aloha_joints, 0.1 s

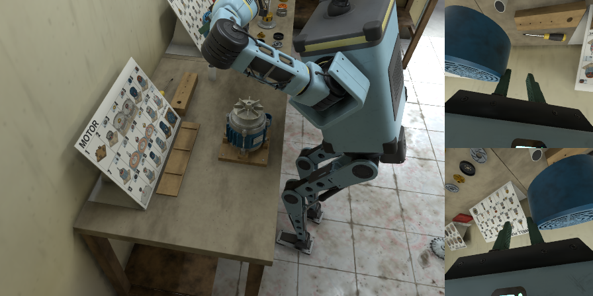R joints 153 24 -104 116 78 -84 99, 515 -84 292, 70 -11 -71, 14 99 -2, 33. L joints 148 31 -101 116 74 -76 82, 537 88 293, 70 -6 -71, 10 99 2, 33. Torso joints 422. Base. Camera -23 1109 927, 29 -61 -74, -90 -44 1
[2.592, 0.548, -1.763, 2.022, 1.286, -1.321, 1.433, 0.30, 2.676, 0.420, -1.819, 2.018, 1.356, -1.460, 1.720, 0.30, 0.422, 0.000, 0.000, 0.000]

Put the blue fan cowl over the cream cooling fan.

[2.590, 0.535, -1.754, 2.025, 1.287, -1.307, 1.442, 0.34, 2.674, 0.408, -1.810, 2.014, 1.354, -1.446, 1.726, 0.34, 0.422, -0.002, 0.001, 0.008]
